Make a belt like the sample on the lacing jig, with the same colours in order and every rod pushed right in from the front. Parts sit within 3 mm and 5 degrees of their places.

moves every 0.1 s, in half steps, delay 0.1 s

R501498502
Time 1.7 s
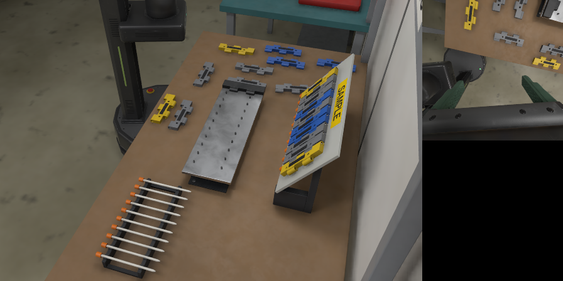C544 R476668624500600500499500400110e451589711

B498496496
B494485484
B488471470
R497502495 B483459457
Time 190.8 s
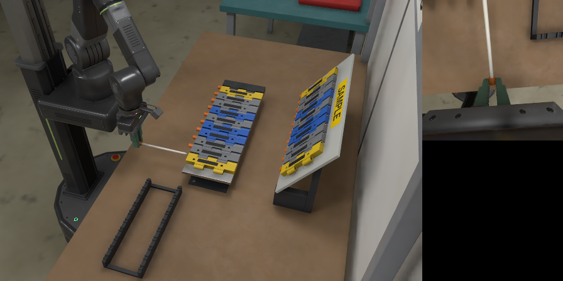C544 R444731492501600500468500405012e423598543

R538500488
R552500484
R569498480
R578498475
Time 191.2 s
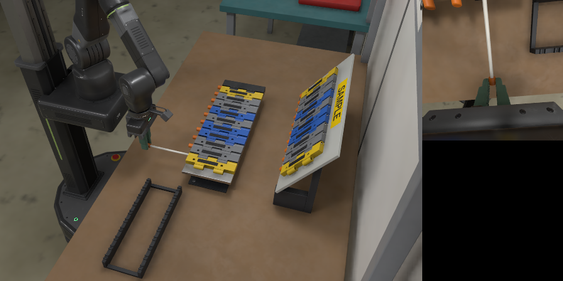C544 R453731489500600500468500405012e429600541

R580500474
R578500475
R574498476
R567498478
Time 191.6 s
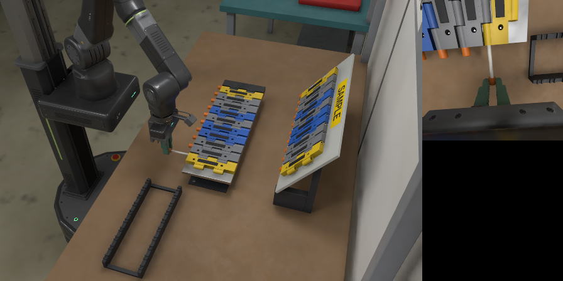C544 R470731483500600500468500405012e437605537

R548498485
R529498492
R514498496
hold
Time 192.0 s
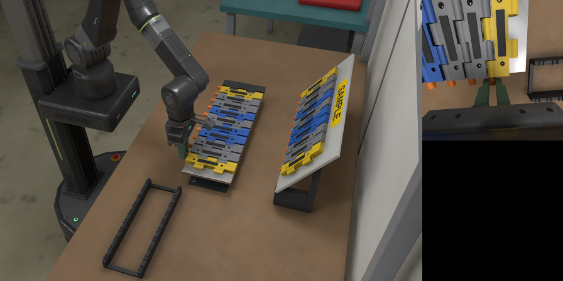C544 R479731480500600500468500405012e441608536

hold
R500498500500500500514
R500498500500500500507
hold
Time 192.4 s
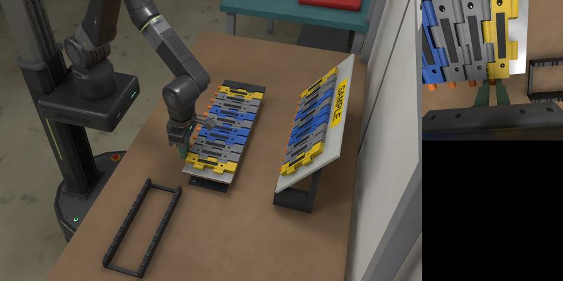C544 R479731480500600500468500405012e442608535

R501500502
hold
hold
R495494503
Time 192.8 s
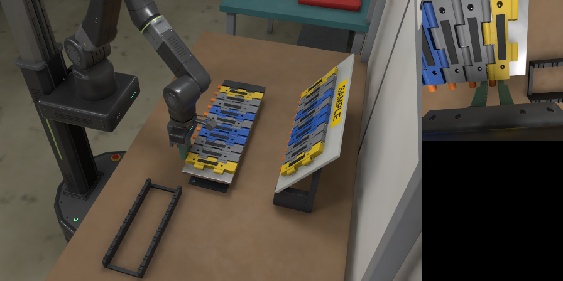C544 R480731480500600500468500405019e442608535

R481478507
R466458513499500498540
R451442519499500498540
R444434521500500500540
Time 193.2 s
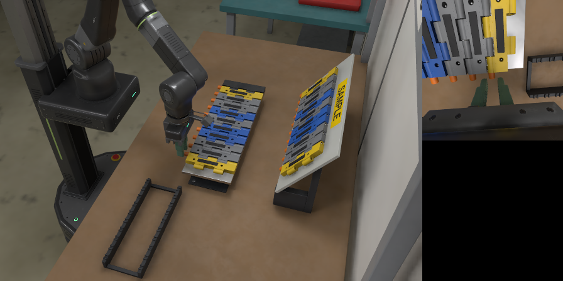C544 R473724482501600500468500405019e435603540

R442430522501500502540
R442432522501500502540
R451444517500500500540
R462458514500500500540
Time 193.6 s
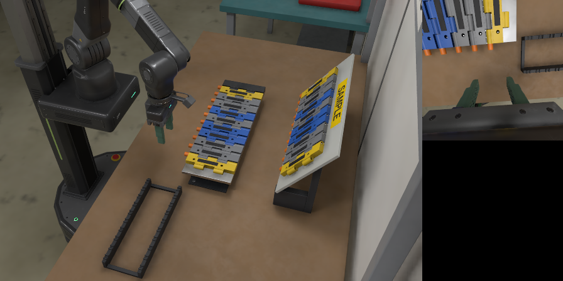C544 R462710486501600500468500405059e422596549

R481478507500500500540
R495492503501500502540
R499500502501500502529
hold
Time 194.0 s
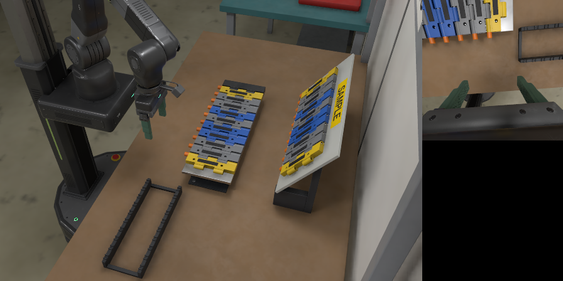C544 R459707487500600500468500405099e420594551

hold
hold
hold
hold
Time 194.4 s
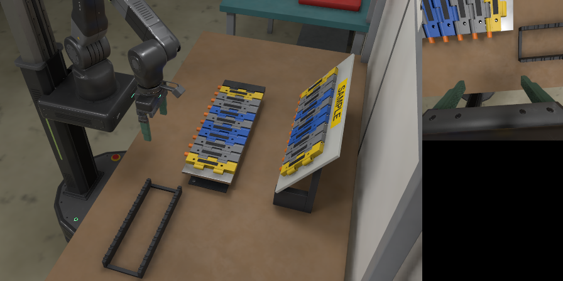C544 R459707487500600500468500405110e420594551

hold
hold
hold
hold
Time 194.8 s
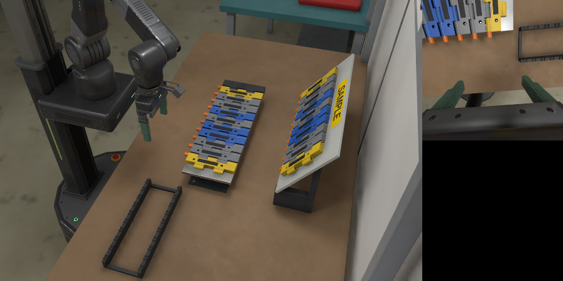C544 R459707487500600500468500405110e420594551

hold
hold
hold
hold
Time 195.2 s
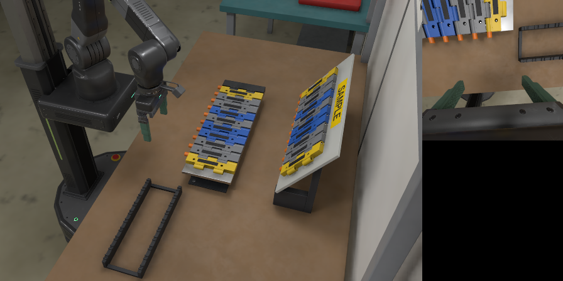C544 R459707487500600500468500405110e420594551

done
